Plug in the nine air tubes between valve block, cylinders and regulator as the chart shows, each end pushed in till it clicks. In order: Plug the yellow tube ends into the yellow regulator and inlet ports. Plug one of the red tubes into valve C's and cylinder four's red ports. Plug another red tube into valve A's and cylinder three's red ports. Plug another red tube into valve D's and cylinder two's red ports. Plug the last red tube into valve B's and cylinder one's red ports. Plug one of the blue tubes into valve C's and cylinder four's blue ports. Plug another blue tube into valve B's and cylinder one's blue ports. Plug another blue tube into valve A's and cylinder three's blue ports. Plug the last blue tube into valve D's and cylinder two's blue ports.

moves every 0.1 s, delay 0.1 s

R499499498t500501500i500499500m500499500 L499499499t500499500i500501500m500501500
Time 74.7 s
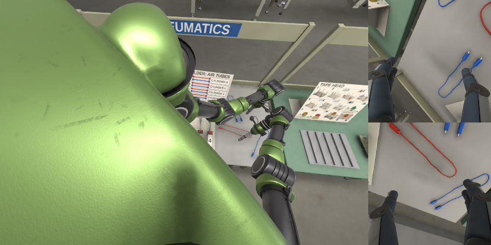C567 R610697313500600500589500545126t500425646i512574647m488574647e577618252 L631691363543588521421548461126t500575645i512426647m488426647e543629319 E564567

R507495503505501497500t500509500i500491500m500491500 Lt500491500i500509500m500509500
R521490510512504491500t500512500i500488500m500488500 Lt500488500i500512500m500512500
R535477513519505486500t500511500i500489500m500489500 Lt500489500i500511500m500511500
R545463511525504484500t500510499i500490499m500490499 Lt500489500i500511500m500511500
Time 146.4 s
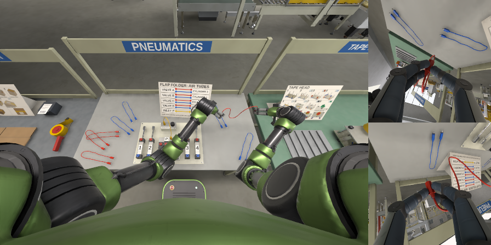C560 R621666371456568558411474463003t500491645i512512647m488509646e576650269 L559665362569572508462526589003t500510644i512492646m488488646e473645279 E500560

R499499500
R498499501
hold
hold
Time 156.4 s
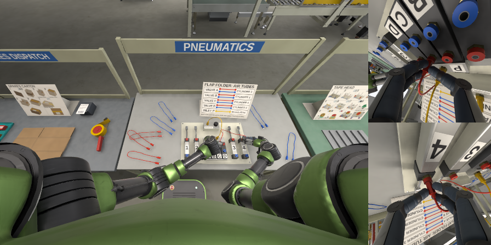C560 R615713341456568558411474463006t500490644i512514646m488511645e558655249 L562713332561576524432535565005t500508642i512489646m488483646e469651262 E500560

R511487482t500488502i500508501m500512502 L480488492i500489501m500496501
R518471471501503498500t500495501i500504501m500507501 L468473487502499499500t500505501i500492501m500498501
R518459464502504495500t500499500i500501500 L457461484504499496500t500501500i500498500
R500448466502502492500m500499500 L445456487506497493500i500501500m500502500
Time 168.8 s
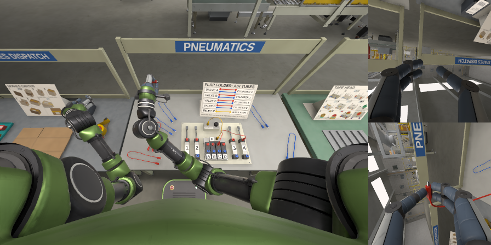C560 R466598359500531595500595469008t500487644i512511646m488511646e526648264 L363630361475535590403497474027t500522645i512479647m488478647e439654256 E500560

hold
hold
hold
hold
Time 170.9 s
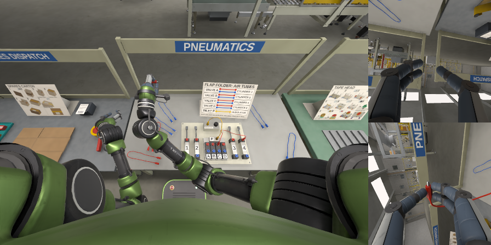C560 R466598360500531595500595469008t500487644i512511646m488511646e526648265 L394654355488546588401501486027t500522645i512479647m488478647e452654231 E500560

L562548486492513500500
L562548486492514500500
L562548486492515501500
L562549488492516501500
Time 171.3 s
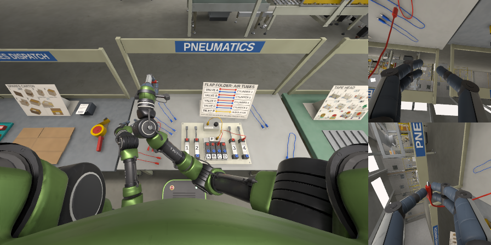C560 R466598360500531595500595469008t500487644i512511646m488511646e526648265 L416672350500555583400501499027t500522645i512479647m488478647e451651219 E500560

L559548490492516502500
L555546494492515502500
L543539500494512502500
L530530505496508501500
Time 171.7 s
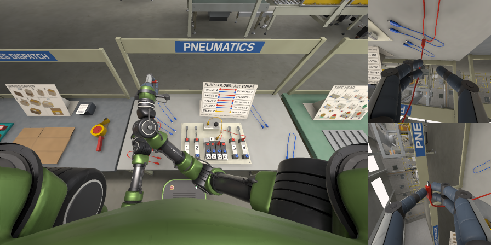C560 R466598360500531595500595469008t500487644i512511646m488511646e526648265 L439691346514564576402500519027t500522645i512479647m488478647e444650215 E500560

L516518505
L509509503
hold
hold
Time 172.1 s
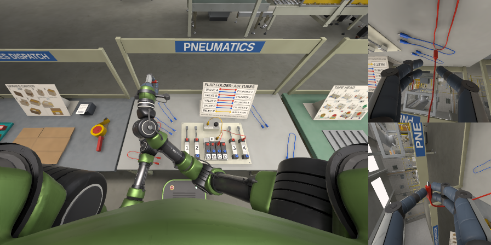C560 R466598360500531595500595469008t500487644i512511646m488511646e526648265 L447700348519567572403499526027t500522645i512479647m488478647e442651218 E500560

hold
hold
hold
L496511512501500499500
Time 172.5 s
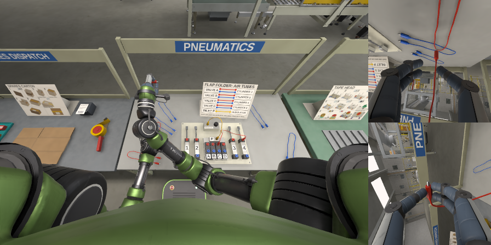C560 R466598360500531595500595469008t500487644i512511646m488511646e526648265 L447700348519567572403500526027t500522645i512479647m488478647e442651219 E500560

L493523524502500499500
L493529531503500499500
L498527529502500499500
L501521522
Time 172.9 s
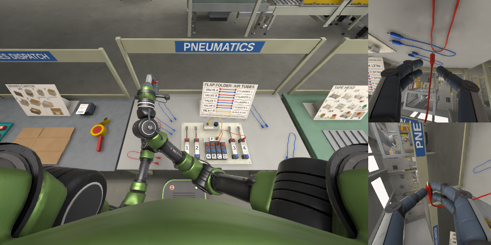C560 R466598360500531595500595469008t500487644i512511646m488511646e526648265 L445707356520565574403500526027t500522645i512479647m488478647e444653225 E500560

L503514516
L503508508
L502503504
hold
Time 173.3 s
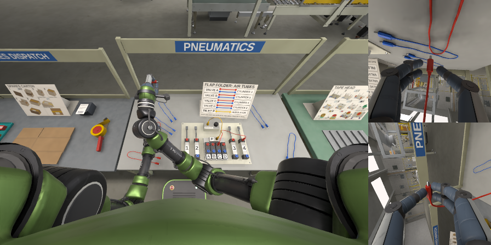C560 R466598359500531595500595469008t500487644i512511646m488511646e526648264 L446713362520564574403501526027t500522645i512479647m488478647e445654232 E500560

L501500500
hold
Rt500513495i500487494
hold
Lt500496500i500504500m500505500
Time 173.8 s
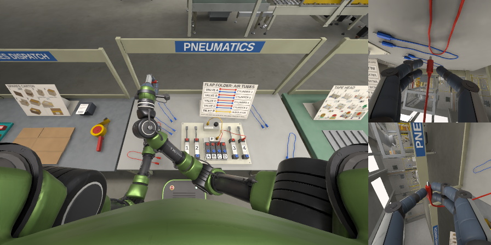C560 R466598360500531595500595469008t500487644i512511646m488511646e526648265 L446713362520564574403501526027t500522645i512479647m488478647e445654233 E500560

L501498500498501500500i500505500m500506500
L501498501496501501500t500495500i500505500
Lt500495500i500505500m500506499
Lt500495500i500505500m500506499
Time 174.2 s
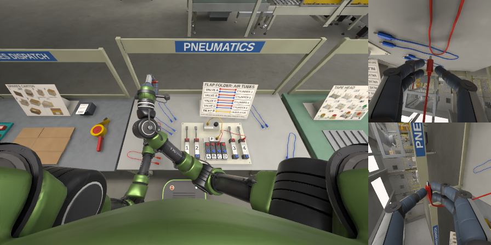C560 R466598360500531595500595469008t500486645i512511646m488511646e526648265 L446713362521566572404501526019t500519645i512483647m488483647e445654234 E500560

L501499499499500500500t500495500i500505500m500506500
Lt500495500i500505500m500505500
Lt500495500i500505500m500505500
Lt500499500i500501500m500501500
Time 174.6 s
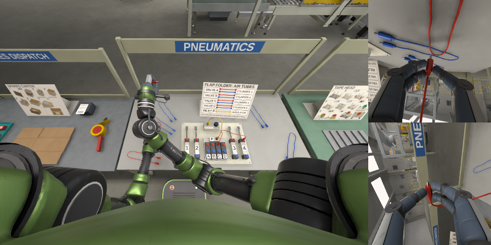C560 R466598360500531595500595469008t500486645i512511646m488511646e526648265 L446713362520568571404501527009t500514646i512487647m488488647e445654234 E500560

Lt500494497i500506497m500505498
R504500498 L501497501501500501500t500488494i500511495m500510496
R514505492500498504500 L500484508503502504500t500483491i500514493m500513493
R527511485501497507500 L499467517506504508500m500512494
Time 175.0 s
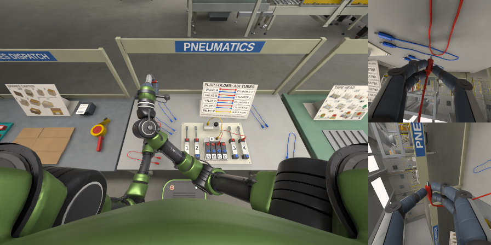C560 R466598359500531595500595469008t500486645i512511646m488511646e526648265 L446713363520568571404501527006t500512645i512488647m488490647e445654234 E500560

R541517477501495511500 L499449525508507513500i500515494
R550521473500494514500 L501438530510509517500t500487494i500516493m500509496
R555524472499493516500 L504431531510511520500t500493498i500513495m500505499
R556527473498493517500 L506428530511511523500
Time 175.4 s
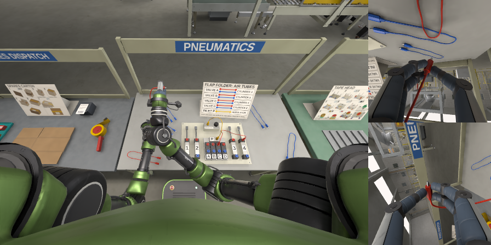C560 R477603353491530595491595469008t500486645i512511646m488511646e540653257 L445698370517564575407486533002t500509643i512487647m488493645e446655237 E500560

R556530475496494516500 L508428528510511525500
R555533478495495516500 L511427526510511527500t500491496i500514494m500506497
R553537483493496516500 L514427523510511529500t500489496i500515494m500507497
R551541488492498517500 L517427520510510531500t500487495i500516493m500508496
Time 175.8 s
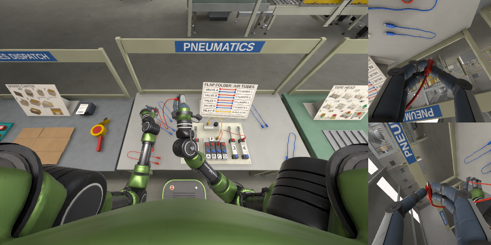C560 R496613345477531592475590464008t500486645i512511646m488511646e563655240 L447673381509559580420456542003t500510644i512488647m488493646e445655244 E500560

R546546497491501518500 L520427518510508531500t500487494i500517492m500508496
R541550505490503519500 L522427516510507532500
R531554516490504521500 L524427515510505532500
R523555524491504523500 L525428513511504532500
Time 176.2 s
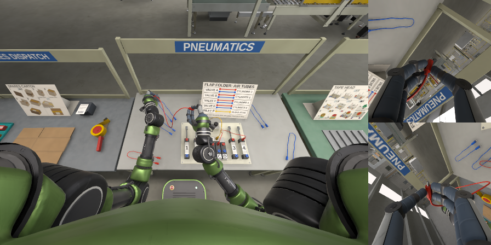C560 R512629343469534589457578455008t500486645i512511646m488511646e575650224 L453647389497551586448426542002t500509644i512488647m488493645e447655252 E500560

R512555532492503524500 L527429511511502531500t500487494i500515494m500510496
R504553537493502525500 L528429509511501530500
R496550541493501525500 L530429508511500529500
R491548542493501525500 L532429506511499528500
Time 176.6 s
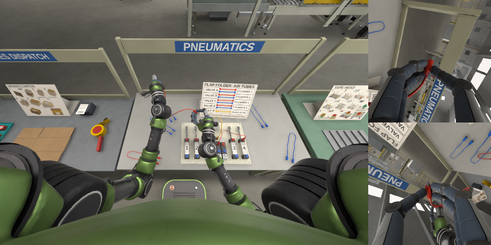C560 R518649354462533586436558450008t500486645i512511646m488511646e570651222 L463622393483536592482407533001t500509644i512487647m488494645e451654261 E500560

R486546544494500525500 L534430504511497527500
R481544545494499524500 L536431502511496525500
R478541546493499523500 L537432501511495523500
R477539545493499522500 L537433500511496521500
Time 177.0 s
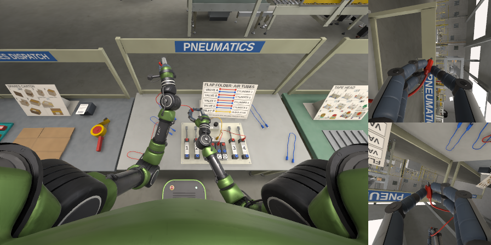C560 R514665369453526584422532446008t500486645i512511646m488511646e561654234 L474597395471517594514403521001t500509644i512487647m488494645e458651272 E500560

R478535542493499519500 L536436498511496518500
R479531537493499515500 L534441497510496515500
R483524529494499510500 L529451497508497511500
R487518521495500507500t500511496i500491497m500491497 L521462497506498507500t500491496i500512495m500505497
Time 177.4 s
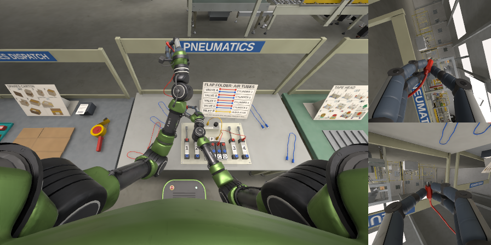C560 R505678384446521581418508443008t500486645i512511646m488511646e554655250 L487574395464497593535407511001t500509644i512487647m488494645e467645282 E500560

R492511512497500504500t500504499i500497499m500497499 L512477497504499504500
Rt500499500i500501500m500501500
Rt500498500i500502500m500502500 Lm500506497
Rt500497500i500503500m500503500
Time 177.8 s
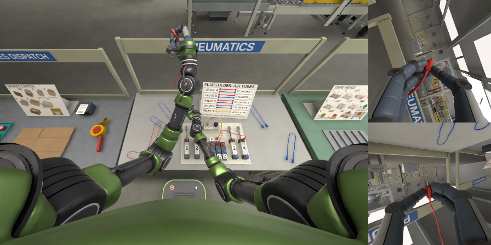C560 R502683390444520580418500443010t500485645i512512646m488512646e551654257 L492564395462490592541409507002t500509644i512487647m488494645e471642286 E500560

Rt500496500i500504500m500504500
Rt500494500i500507500m500507500
hold
Ri500505500m500505500
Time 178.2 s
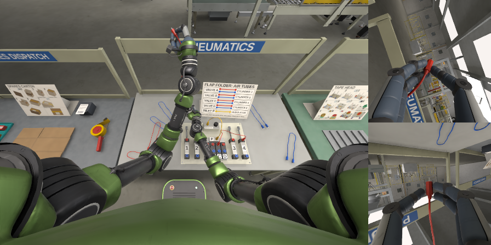C560 R502683390444521580418500443018t500481645i512516646m488516646e551654257 L493564395463489592541409506002t500509644i512487647m488494645e471642286 E500560

hold
hold
R500499498
R501498497
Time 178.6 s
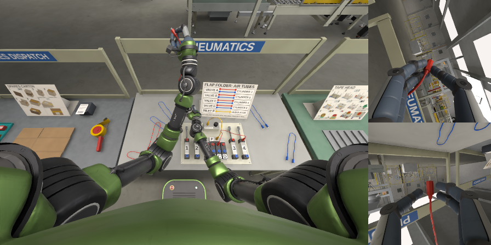C560 R502683390444521580418500443026t500478645i512521646m488521646e551654257 L492564395463489592541409506002t500509644i512487647m488494645e471642286 E500560

R504496492499501499500
R508493488498502497500
R508490487495504493500
R506488490492505490500
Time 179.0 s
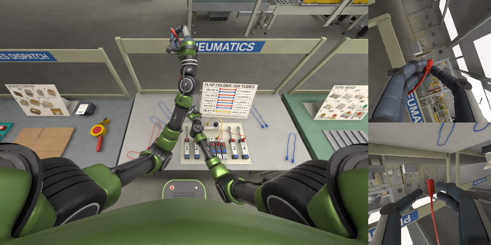C560 R503683388445522581417500444026t500478645i512521646m488521646e552655255 L492564395463489592541409506002t500509644i512487647m488494645e471642286 E500560

R503488492488505489500
R501488495485504488500
R500487497482502489500
R500487497481499489500
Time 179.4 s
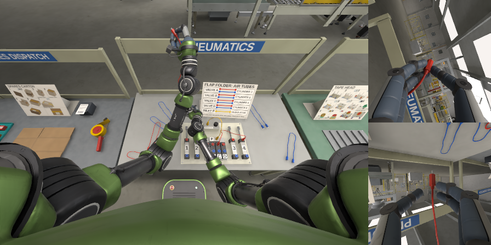C560 R506679386454538580414504448026t500478645i512521646m488521646e552655254 L492564395463489592541409506002t500509644i512487647m488494645e471642287 E500560

R500487497480496491500
R500487498481494492500
R500489498486495494500
R500493498492496496500
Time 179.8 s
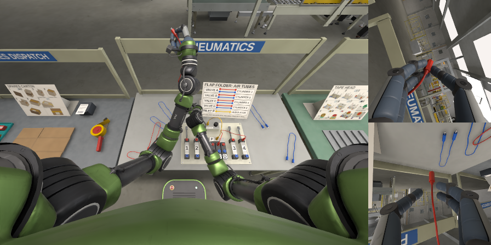C560 R506675385457561567416501445026t500478645i512521646m488521646e550654260 L492564395463489592541409506002t500509644i512487647m488494645e471642286 E500560

hold
hold
hold
hold
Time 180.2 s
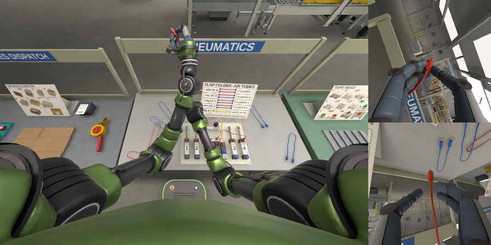C560 R506674384457567561418500442026t500478645i512521646m488521646e549653262 L492564395463489592541409506002t500509644i512487647m488494645e471642286 E500560

hold
R499499499 L499499499
R498499500 L498499499
hold
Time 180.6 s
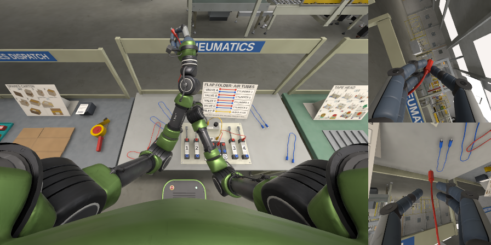C560 R506674385457567561418500442026t500478645i512521646m488521646e549653262 L492564395463489592541409506002t500509644i512487647m488494645e471642286 E500560

hold
hold
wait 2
R500508497506498504500
R500516496511496508500
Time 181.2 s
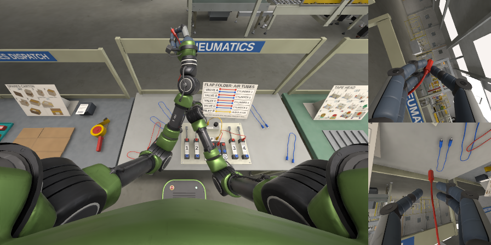C560 R505674385457567561418500442026t500478645i512521646m488521646e549653263 L492564395463489592541409506002t500509644i512487647m488494645e471642286 E500560

R499522496514494511500
R496520499513494511500
R494516502509495508500
R492512505
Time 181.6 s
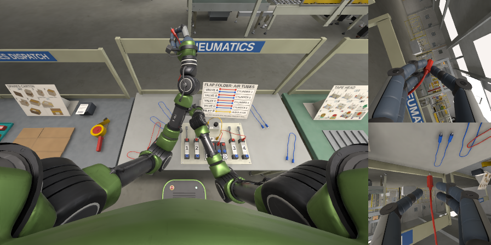C560 R505680385447553566422500438026t500478645i512521646m488521646e552655256 L492564395463489592541409506002t500509644i512487647m488494645e471642286 E500560

R493507505502499502500
R496503504
hold
R499499499
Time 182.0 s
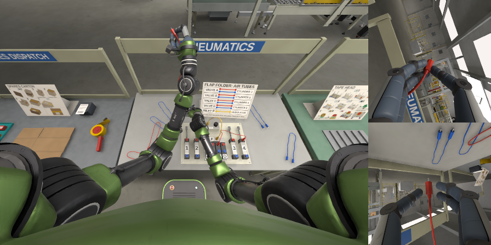C560 R503683386443548567423499436026t500478645i512521646m488521646e552654257 L492564395463490592541409506002t500509644i512487647m488494645e471642286 E500560

hold
hold
hold
hold
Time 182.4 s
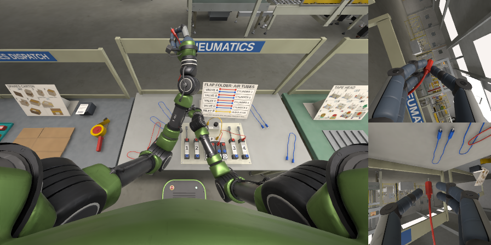C560 R502683386443548567423499436026t500478645i512521646m488521646e552654257 L492564395463489592541409506002t500509644i512487647m488494645e471642286 E500560

hold
R500499499
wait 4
Rt500504500i500496500m500496500
R500499499501500500500
hold
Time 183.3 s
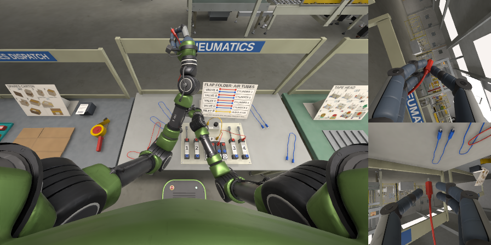C560 R503683386443548567423499436023t500479645i512520646m488520646e552654257 L492564395463489592541409506002t500509644i512487647m488494645e471642286 E500560

Rt500504500i500496500m500496500
Rt500504500i500496500m500496500
Rt500504500m500496500
Rt500504500i500496500m500496500
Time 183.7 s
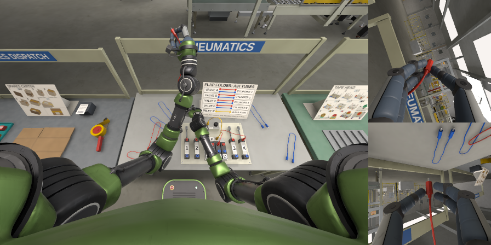C560 R503683386443547568423500436014t500484645i512515646m488515646e552654257 L492564395463489592541409506002t500509644i512487647m488494645e471642286 E500560

Rt500504500i500496500m500496500
Rt500504500i500496500m500496500 Li500513495m500505498
Rt500499500i500496500m500496500
Rt500503499i500498499m500498499
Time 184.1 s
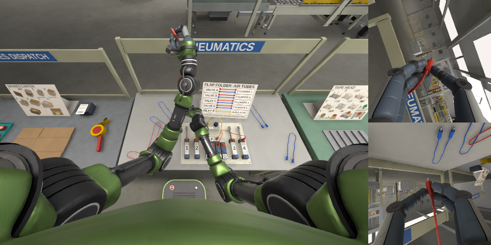C560 R503683386443547568423500436007t500487645i512512647m488512647e552654257 L492564395463489592541409506002t500509644i512487647m488493645e471642286 E500560

Rt500510495i500493497m500493497
Rt500517492i500490495m500490495
Ri500489495m500489495
Rm500489495 B494500500
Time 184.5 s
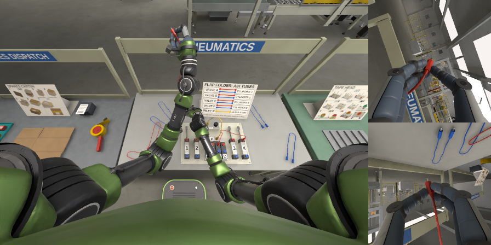C560 R503683386443547568423500436004t500490644i512511646m488510646e552654257 L492564395463489592541409506002t500509644i512487647m488493645e471642286 E500560

Ri500489495 B482501500
B466501499
Rt500514494 B453502499
R499495492 B444502499
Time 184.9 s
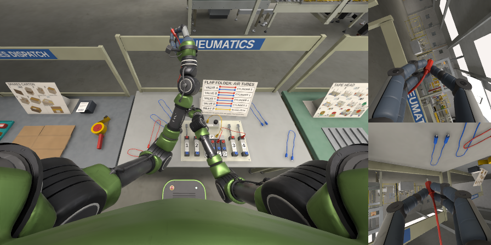C560 R503684384443548567423499436003t500490644i512510646m488510646e552654255 L492565393463490592541409507002t500509644i512487647m488493645e471642285 E500560

B442502499
B445502499
B455502499
B468501499
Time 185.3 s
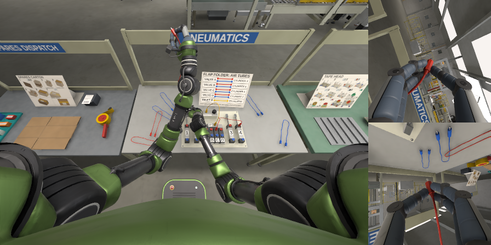C560 R503682388443547568423500436003t500490644i512510646m488510646e552655262 L492563395463489592541409506002t500509644i512487647m488493645e471642292 E500560

B485500500
hold
hold
hold
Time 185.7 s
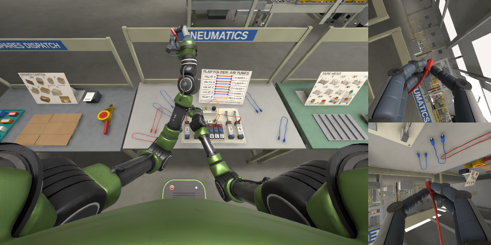C560 R503683388444547568423500436003t500490644i512510646m488510646e551654258 L492564396463489592541409506002t500509644i512487647m488493645e471642288 E500560

hold
hold
hold
hold
